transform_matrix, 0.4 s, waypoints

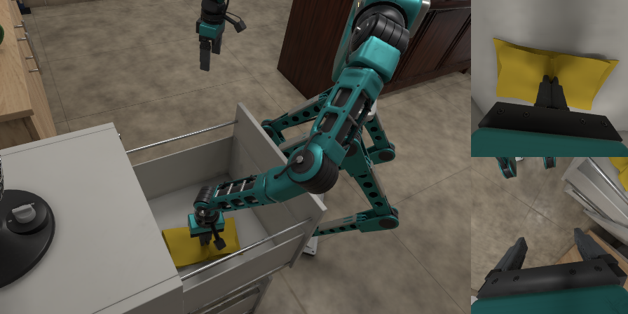R 469 62 750, 0 0 -100, 0 100 0, 94. L 322 480 407, 0 0 -100, 85 53 0, 5. Camera 195 942 1326, 11 -66 -74, -95 -28 11
right matrix: -1.000 0.000 -0.001 0.469 0.000 1.000 0.000 0.062 0.001 0.000 -1.000 0.750; gripper: 0.094
left matrix: -0.532 0.847 0.003 0.322 0.847 0.532 -0.003 0.480 -0.004 0.001 -1.000 0.407; gripper: 0.005

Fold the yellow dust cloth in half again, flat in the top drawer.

left matrix: -0.532 0.847 0.002 0.323 0.847 0.532 -0.003 0.480 -0.004 0.000 -1.000 0.426
